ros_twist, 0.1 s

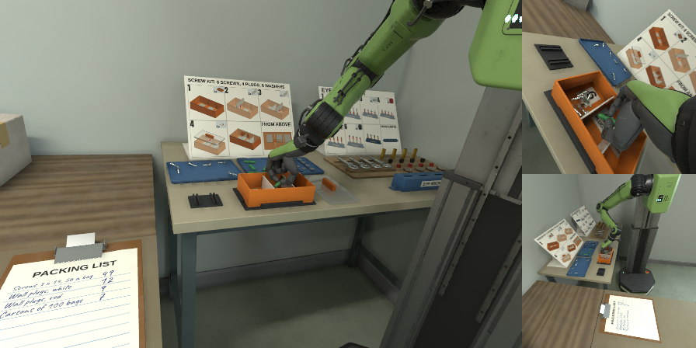R 189 -407 838, -7 2 -100, 26 -96 -3, 0, tips 18 36 106, 19 56 108, 6 45 62, -10 43 56. Base. Camera 624 180 1156, -49 -78 -37, -86 49 11

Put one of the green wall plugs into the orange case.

twist: {linear: {x: 0.054, y: -0.045, z: 0.081}, angular: {x: -0.28, y: 0.04, z: 0.00}}
gripper: {position: 0.007}
thumb: {thumb_x: 0.000, thumb_y: -0.013, thumb_z: -0.010}
index: {index_x: 0.000, index_y: 0.037, index_z: 0.000}
middle: {middle_x: 0.000, middle_y: 0.000, middle_z: 0.011}
ring: {ring_x: 0.000, ring_y: 0.000, ring_z: 0.011}
cmd_vel: {linear: {x: 0.000, y: 0.000}, angular: {z: 0.00}}
